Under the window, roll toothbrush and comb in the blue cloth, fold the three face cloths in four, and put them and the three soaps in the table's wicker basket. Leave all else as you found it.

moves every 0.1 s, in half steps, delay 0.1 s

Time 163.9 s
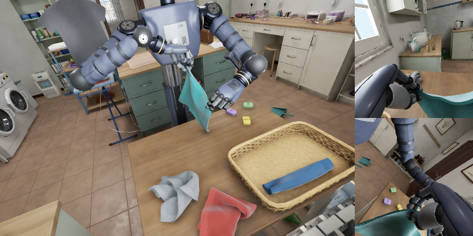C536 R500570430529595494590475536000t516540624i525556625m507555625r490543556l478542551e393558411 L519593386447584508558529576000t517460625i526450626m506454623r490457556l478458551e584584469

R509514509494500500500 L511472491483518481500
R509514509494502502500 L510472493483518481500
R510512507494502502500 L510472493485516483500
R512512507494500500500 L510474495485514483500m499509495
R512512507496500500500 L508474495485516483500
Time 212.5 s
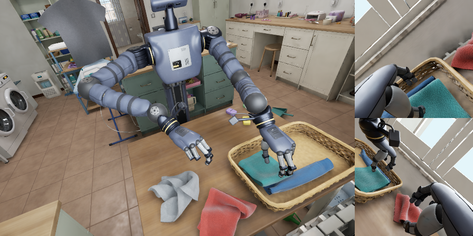C536 R504616343531590470565457437040t515519624i524574625m506575625r490540566l478539559e401565403 L563629337508597476469526592051t515486624i524420625m507419625r490460566l478461559e565603450

L498524496t500494500i499503500m500502500
L500524498496500500500t500499500i500501500m500501500r500500501
L500524500t501493499i500504499m500504499r500500499l500499499
L500522500t500502500i501500500m500501500r500500501l501500500
L500514500i500499500
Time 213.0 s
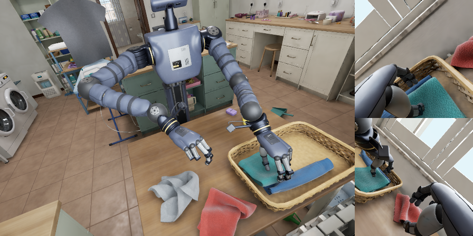C536 R504616343531590470565457437040t515519624i524574625m506575625r490540566l478539559e401565403 L562636336510595469469532589040t515480624i524425625m507425624r490460566l478461559e564606452

Lr500500501l500500501
Lt500503501
Lt500504500
Lt500501500
L500502500506500502500t500496500i500502500m500502500r500500499l501500499
L500504500512500503500t500498500i500503500l501500500
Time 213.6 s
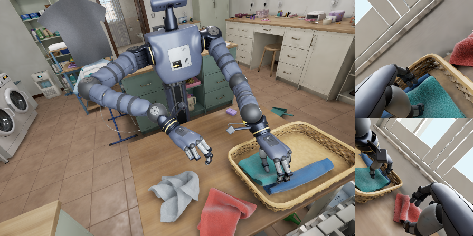C536 R504616343531590470565457437040t515519624i524574625m506575625r490540566l478539559e401565403 L562637336510595471469531590042t515481624i524423625m507424625r490460566l478461560e563605451

L502504500514500505500t500496500i500502500
L500504500514500505500t501489498i499505499m499505499r500500497l500500498
L500504502514500505500t500500501i500500501m499500500r500500501l500500501
L500504504514500505500t500492498i500505499m500505499r500500499l500500499
L500504504512500503500t501484496i499509499m500509498r500499498l500500498
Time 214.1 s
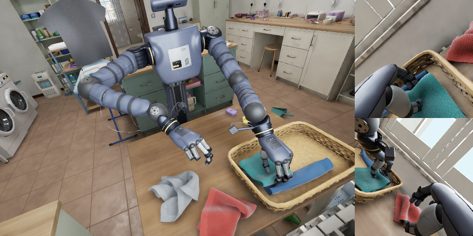C536 R504616343531590470565457437040t515519624i524574625m506575625r490540566l478539559e401565403 L562638337505598483468517593031t516473624i524427625m506428624r490460565l479461559e562600447

L498504504512500503500t502478493i499513497m500512497r500500497l501500497e501478488
L498502504508500503500i499510498m500510497r500500497
L500498504506500502500t501488496i500509498m500508498r500500497l501499498
L498500506506500502500t500490497l500500498
L498500506504500502500t500489496i499508498m500507498r500500497l500500498
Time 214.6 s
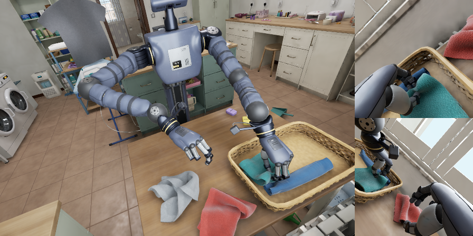C536 R504616343531590470565457437040t515519624i524574625m506575625r490540566l478539559e401565403 L562638338503600491468510594007t517459620i523438624m506438623r490460561l479460555e561597446

L498500506504500502500t500488496i499509498m500508498l500500498
L500502506504500502500t500487495m499508498r500499497l500499498
Li499510498m499508498l500499498
Lt500485494i499510497m499509497
Li499511497r499499498l500499499
Lm500509497l500499499
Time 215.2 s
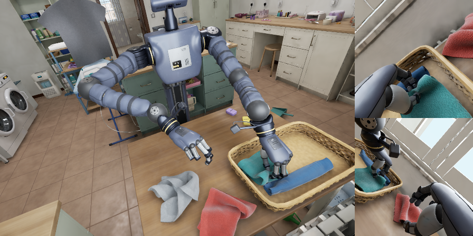C536 R504616343531590470565457437040t515519624i524574625m506575625r490540566l478539559e401565403 L561638339502600493468507594005t517459621i524439625m506440624r490458556l478459552e562597446

Lt500484494
Li498511496m500510496r500498499
Lt500483493
Lt500483493i498512496r500499500
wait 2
Lt500482492m500510496
L498500500
L498492504
L498484506
R500500500 L499480508
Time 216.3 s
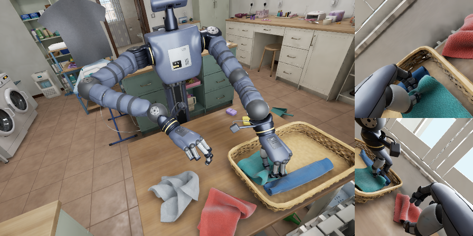C536 R504616343531590470565457437040t515519624i524574625m506575625r490540566l478539559e401565403 L561637340502600493468507594004t518459622i524440625m507441624r490457556l478459551e562597446

L499476508m499510496
L499474512
L497472514
L497472516498500498500i498512496m499510495
L497472518
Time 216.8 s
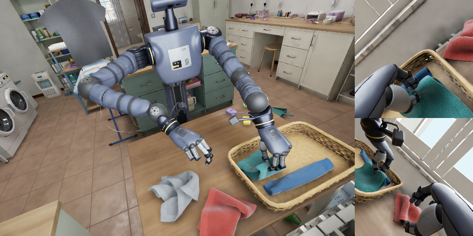C536 R504616343531590470565457437040t515519624i524574625m506575625r490540566l478539559e401565403 L560630343502600492468508594004t518459622i524440625m506442624r490457556l478459551e565598448

L497472518498500500500t500481492
L497470516498500500500
L497470516
L497472516498500500500i497513495m500511495
L497482510
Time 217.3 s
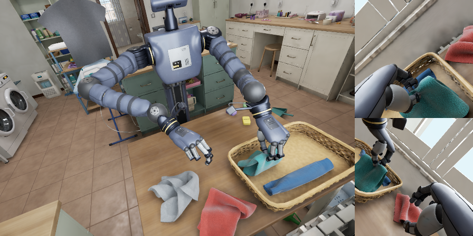C536 R504616343531590470565457437040t515519624i524574625m506575625r490540566l478539559e401565403 L560622347503599490467510594004t518459622i524440625m506442624r490457556l478459551e569600450

hold
hold
hold
hold
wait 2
R502500506498492498500 L502480506
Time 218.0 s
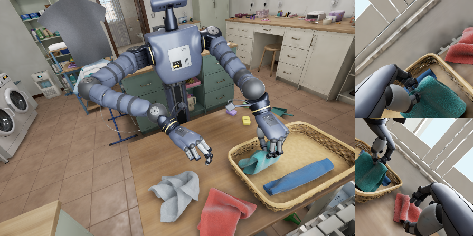C536 R504616343531590470565457437040t515519624i524574625m506575625r490540566l478539559e401565403 L560622347503599490468510594003t518459622i523440625m506442624r490457556l478459551e569600450

R503498512496482494500 L501462510
R503498514497480492500 L501452514
R503498514497478492500 L503454516
R505500514497478492500 L509458523498500498500
R505498514497478492500 L516464531
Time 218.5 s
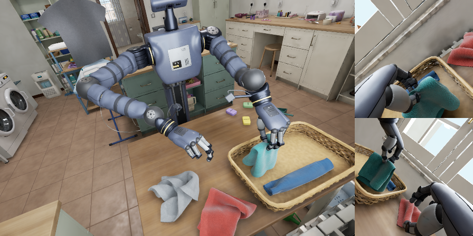C536 R505616346540588473572452450040t515519624i524574625m506575625r490540566l478539559e399563404 L560612351503599490468511594003t518459622i523440625m506442624r490457556l478459551e572598450

R505498516497478492500 L520470537498500500500
R505498514497478492500 L520468537498500500500
R505500514497478492500 L520468537498500498500
R505500514497480492500 L518472539498500498500e531502520
R505500514497480492500 L517482545498500500500
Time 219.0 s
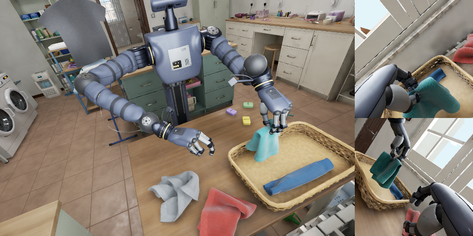C536 R507616350552583480576444467040t515519624i524574625m506575625r490540566l478539559e400559403 L565603360505599487468514594003t518459622i523440625m506442624r490457556l478459551e579600455

R505498514497478492500 L515490551498500500500
R505498514497478492500 L512494555498500500500
R507500514496478494500 L510496555498500500500
R505502514496478494500 L510496555498500500500
R505500512497480492500 L513496551498500498500
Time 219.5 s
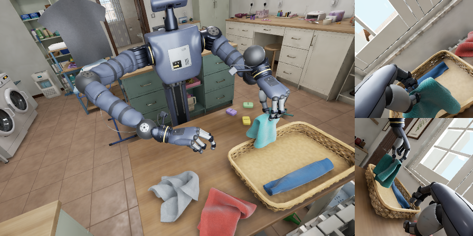C536 R509615354561579488577438484040t515519624i524574625m506575625r490540566l478539559e403558402 L569601374505599485468516593003t518459622i523440625m506442624r490457556l478459551e586605464

R503500508498488494500 L508498533
L501500510500500500500
L500500500
hold
hold
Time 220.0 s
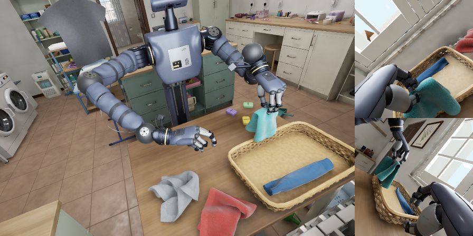C536 R509615356564576492576435491040t515519624i524574625m506575625r490540566l478539559e404559401 L570600380506598484468517593003t518459622i523440625m506442624r490457556l478459551e588607467

hold
hold
hold
hold
hold
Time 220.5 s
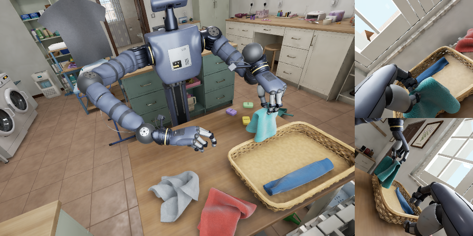C536 R509615356564576492576436491040t515519624i524574625m506575625r490540566l478539559e404559401 L570600380506599484468517593003t518459622i523440625m506442624r490457556l478459551e588607467

hold
hold
hold
hold
hold
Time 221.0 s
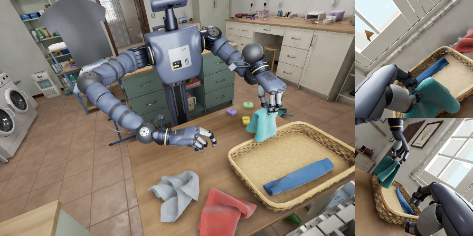C536 R509615356564576492576436491040t515519624i524574625m506575625r490540566l478539559e404559401 L570600380506599484468517593003t518459622i523440625m506442624r490457556l478459551e588607467

hold
hold
hold
hold
hold
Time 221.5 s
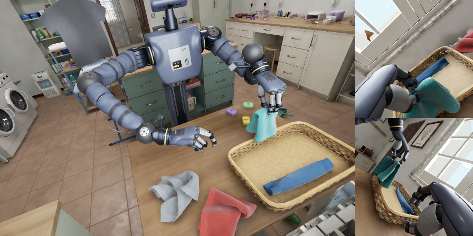C536 R509615356564576492576436491040t515519624i524574625m506575625r490540566l478539559e404559401 L570600380506599484468517593003t518459622i523440625m506442624r490457556l478459551e588607467

hold
L506502524
L513504549500498500500
L516504561
L514508557500498500500
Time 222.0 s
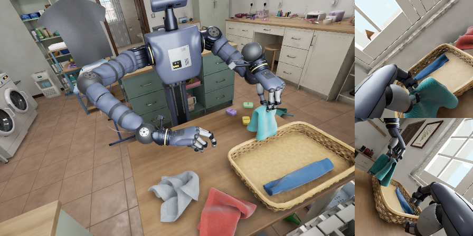C536 R509615356564576492576436491040t515519624i524574625m506575625r490540566l478539559e404559401 L572601388506598484467517593003t518459622i523440625m506442624r490457556l478459551e591609473

L510524539500498500500
L505538518500498500500
L503546508502496500500
L504544504
L509530491502498500500
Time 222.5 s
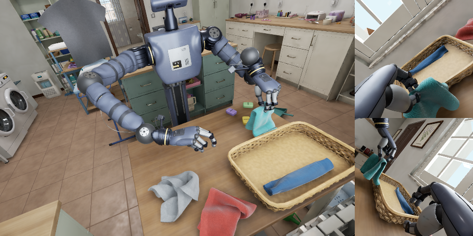C536 R509615356564576492576436491040t515519624i524574625m506575625r490540566l478539559e404559401 L574610394506599484465517592003t518459622i523440625m506442624r490457556l478459551e592615482

L512516475504500502500
L512508465506500502500
L512506463506500502500
L514506463506500502500
L514506465504500502500
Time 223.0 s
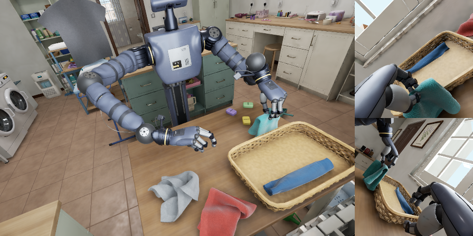C536 R509615356564576492576436491040t515519624i524574625m506575625r490540566l478539559e404559401 L577614385504599489464511593003t517459622i523440625m506442624r490457556l478459551e591613476

L514508465504500502500
L514510465506500500500
L512510463506500500500
L512510463504500502500
L514510465504500502500
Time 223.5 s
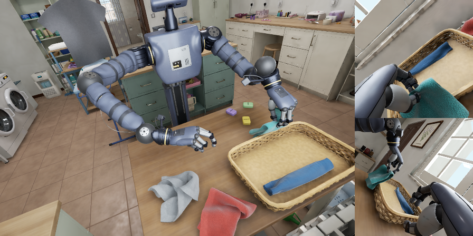C536 R509615356564576492576436491040t515519624i524574625m506575625r490540566l478539559e404559401 L581616375502600495465506593003t517459622i523440625m506442624r490457556l478459551e588609469

L514512465506500502500
L514518463508500503500
L515524461508500503500
L515526461510500505500
L514522463510500505500
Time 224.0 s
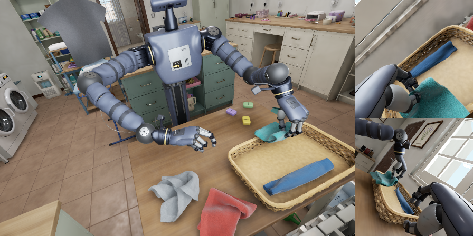C536 R509615356564576491576436491040t515519624i524574625m506575625r490540566l478539559e404559401 L585622366499600503465497594003t517459623i523440625m506443624r490457556l478459551e584603461

L510514477
hold
hold
hold
hold
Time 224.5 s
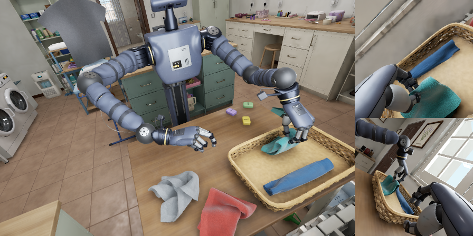C536 R509615356564576492576436491040t515519624i524574625m506575625r490540566l478539559e404559401 L586624363498600505465495593003t517460623i523440625m506443624r490457556l478459551e583601459

hold
L505512490504498500500
L507526478510498503500
L510532473512500505500
L510530473510500505500
L508530476512500505500
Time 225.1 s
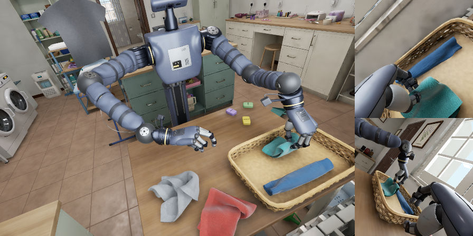C536 R509615356564576492576436491040t515519624i524574625m506575625r490540566l478539559e404559401 L588629359495599512464487593003t517460623i523440625m506443624r490457556l478459551e579596453

L507528480512500505500
L505528482512500505500t501480491
L505526484512500503500
L503516492
L502506498502500500500
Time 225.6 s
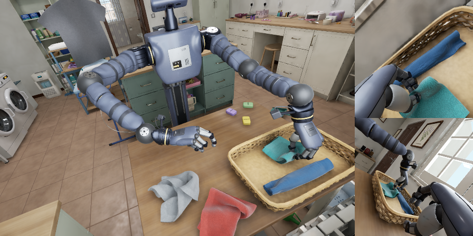C536 R509615356564576491576436491040t515519624i524574625m506575625r490540566l478539559e404559401 L589636354491597523465476591003t517460623i523441625m506443624r490457556l478459551e571583444

L502502502
hold
hold
hold
L500500498498500500500t500482493i499511497m499508497r500500501
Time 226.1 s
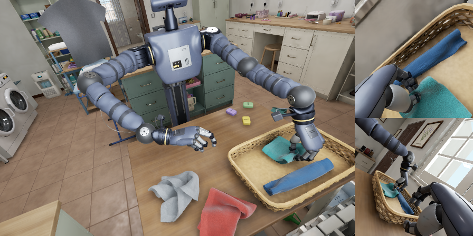C536 R509615356564576492576436491040t515519624i524574625m506575625r490540566l478539559e404559401 L589637354491597523465476591003t517460623i523441625m506443624r490457556l478459551e571583444

L502498496494500498500t499494498i500505499m500502499r500500503l501501503
L504496494494500498500t498507501i500497500m500495501r500501506l501502507
L504496494494500498500t497508501i500497500r500502505
L503496492494500498500t497516501i500489500m500488501r500501503
L502496494494500498500t498509500i500495500m500494500r500500502l500500502
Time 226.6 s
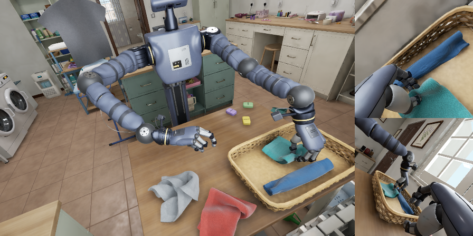C536 R509615356564576492576436491040t515519624i524574625m506575625r490540566l478539559e404559401 L590636352493598518465480592014t516467624i523438625m506438625r490459562l479461557e572585445

L502486494490500497500t500509500i500493500m500492500r500500502l500500502
L502476494484500495500t500502500i500498500m500498500r500500502
L502468496482500493500t501503500i500496500m500496500r500500502
L502466500482500493500m500498500r500501501
L501460510480500493500r500501501e536534536
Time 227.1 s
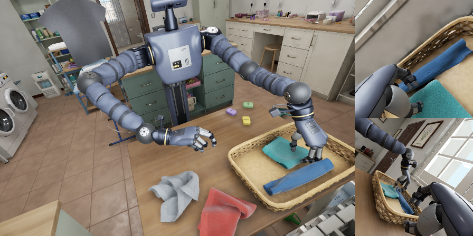C536 R509615356564576492576436491040t515519624i524574625m506575625r490540566l478539559e404559401 L591630350498600506465493593033t515477624i524429625m506429625r490459565l479461560e577592450

L500454526478500493500t500501500r500501501
L500448536478500493500
L500450534480500493500
L499470520488500495500
L500490506
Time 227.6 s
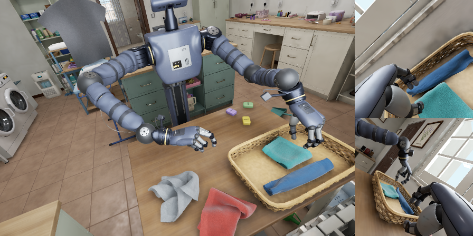C536 R509615356564576492576436491040t515519624i524574625m506575625r490540566l478539559e404559401 L591618357505599487465514593035t515478624i524428625m506428625r490460566l479461560e586601461

hold
hold
R470500494500502500500 L503498518502504502500
R441502486500504498500t500499500i500501500 L508496537504506502500t500501500i500499500m500499500
R427502483500506498500 L511494545504506500500
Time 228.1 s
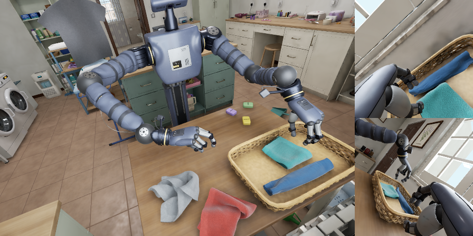C536 R505615354564576491576436490040t515519624i524574625m506575625r490540566l478539559e400559403 L592618359504599488466513593035t515478624i524428625m506428625r490460566l479461560e588602463

R427504483500506498500m500501500 L509496545504506500500
R429504483500504498500 L511496543504506502500
R429504481500504498500t500499500i500501500 L511498543506506502500t500501500i500499500m500499500
R431502482500504498500 L511496543506506502500
R429504483500506498500 L509496543506506502500t500501500
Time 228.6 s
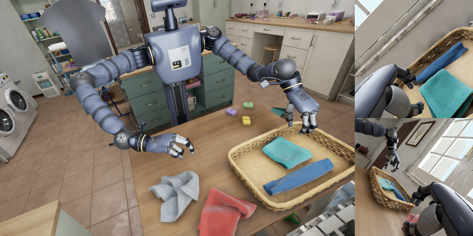C536 R486616350565575488574434486042t515518624i524575625m506576625r490540566l478539559e390560409 L594617371503600492471509595038t515479624i524427625m506427625r490460566l479461560e594605472

R429504483500506498500 L509494543506506502500
R429504483500506498500t500499500i500501500m500501500 L511496543504506502500t500501500i500499500m500499500
R429504481 L511498543504506500500
R429504483498504500500 L510496539504506500500
R431502484498506498500 L506498524504504502500
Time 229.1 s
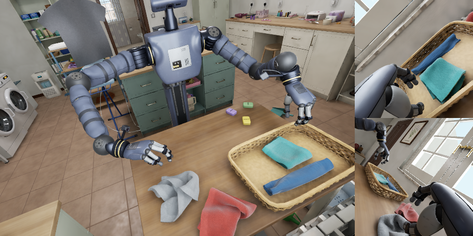C536 R467617345566574484572433483044t515517624i524576625m506577625r490540566l478539559e383561414 L597616383501600495476505597040t515480624i524426625m506425626r490460566l479461560e599606480

R431504484500506498500t500499500i500501500m500501500e479518519 Le504500506
R437516484500506498500 L500498500
R445530486500506498500t500498500i500502500m500502500
R451534489498506496500
R452536491498506496500t500498500i500502500m500502500
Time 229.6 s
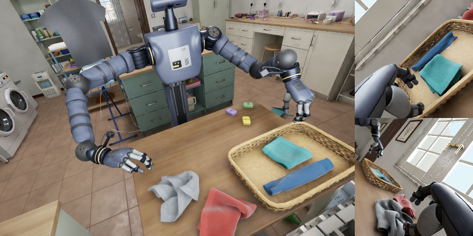C536 R450621341566572480569431480047t515516624i524578625m507578625r490540566l478539559e379566417 L597615385500600497477503597040t515480624i524426625m506425626r490460566l479461560e599606480

R450536491498506498500
R454532491500506498500
R472520494
hold
R500500500
